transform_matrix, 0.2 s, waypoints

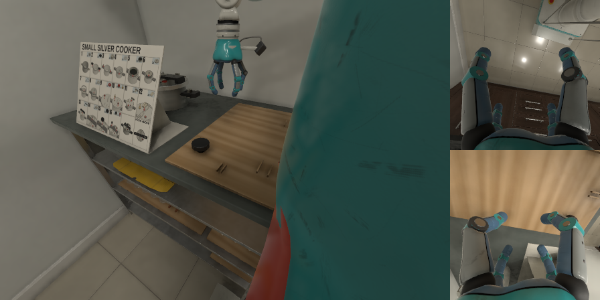R 356 -501 154, 0 0 -100, 53 85 0, 73, tips 0 -45 123, 41 0 123, 0 41 123, -41 0 123. L 301 298 149, 0 0 -100, -50 -87 0, 126, tips 0 73 123, 73 0 123, 0 -73 123, -73 0 123. Base. Head -60 38. Camera 119 -75 292, 39 -68 -62, -87 -50 0
right matrix: -0.845 0.534 -0.002 0.356 0.534 0.845 -0.001 -0.501 0.001 -0.002 -1.000 0.154; gripper: 0.073; thumb: 0.000 -0.045 0.123; index: 0.041 0.000 0.123; middle: 0.000 0.041 0.123; ring: -0.041 0.000 0.123
left matrix: 0.866 -0.499 0.000 0.301 -0.499 -0.866 0.002 0.298 -0.001 -0.002 -1.000 0.149; gripper: 0.126; thumb: 0.000 0.073 0.123; index: 0.073 0.000 0.123; middle: 0.000 -0.073 0.123; ring: -0.073 0.000 0.123
base: 0.000 0.000 0.000
head: -1.046 0.662

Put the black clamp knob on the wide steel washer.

right matrix: -0.919 0.395 -0.002 0.356 0.395 0.919 -0.001 -0.484 0.001 -0.002 -1.000 0.149; gripper: 0.074; thumb: 0.000 -0.044 0.123; index: 0.043 0.000 0.123; middle: 0.000 0.044 0.123; ring: -0.044 0.000 0.123
left matrix: 0.866 -0.499 0.000 0.302 -0.499 -0.866 0.002 0.298 -0.001 -0.002 -1.000 0.149
head: -1.044 0.663
